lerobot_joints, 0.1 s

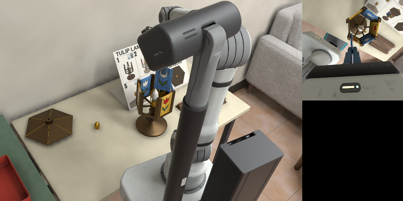R joints 12 -11 124 -1 67 123, 370 -71 1115, 0 -1 -100, 71 -71 1, 4. Torso joints 479. Base. Camera -428 477 1826, 63 -40 -67, -47 -88 8
{"j1.pos": 12.5, "j2.pos": -10.7, "j3.pos": 123.8, "j4.pos": -0.7, "j5.pos": 66.9, "j6.pos": 122.7, "grip.pos": 3, "t1.pos": 478.6, "forward.pos": 0.0, "left.pos": 0.0, "turn_left.pos": 0.0}

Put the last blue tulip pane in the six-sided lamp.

{"j1.pos": 6.4, "j2.pos": -9.1, "j3.pos": 123.6, "j4.pos": -0.2, "j5.pos": 65.3, "j6.pos": 132.7, "grip.pos": 3, "t1.pos": 478.7, "forward.pos": 0.0, "left.pos": 0.0, "turn_left.pos": 0.0}
